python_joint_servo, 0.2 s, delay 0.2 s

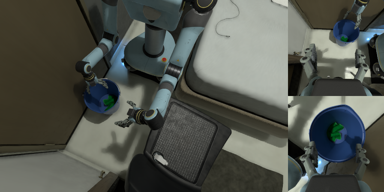R joints 35 2 98 12 -100 -44, 566 -219 361, 16 16 -97, 72 -69 0, 104. L joints 67 -2 73 46 -107 -70, 680 61 557, 0 -71 -71, -100 0 0, 104. Torso joints 45. Camera 781 216 1263, -31 -12 -94, -38 93 1
right.servo_j([0.616, 0.043, 1.719, 0.207, -1.744, -0.761])
right.gripper.move(0.104)
left.servo_j([1.172, -0.037, 1.276, 0.806, -1.873, -1.228])
left.gripper.move(0.104)
torso.move(0.045)

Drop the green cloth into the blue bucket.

right.servo_j([0.643, 0.060, 1.792, 0.229, -1.842, -0.737])
